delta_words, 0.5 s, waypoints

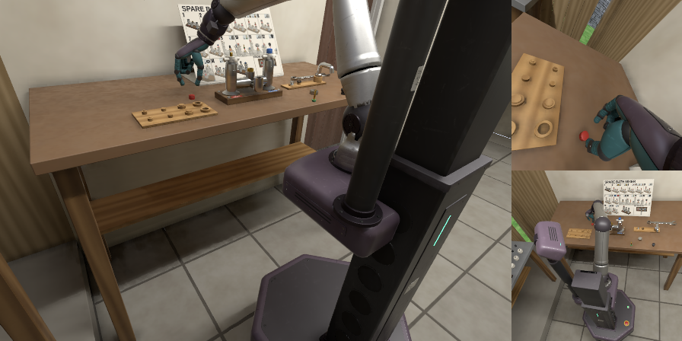R -204 253 929, 0 100 0, -100 0 -6, 19, tips 15 23 124, 15 70 126, 7 44 74, -10 40 66, -21 39 59. Base. Camera 1151, 3 53 85, 100 -5 0

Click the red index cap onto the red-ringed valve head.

R right 1 down 42 away 4 tipaway 0 open 1t500500500i500500500m500500500r500500500l501500500 B500500500
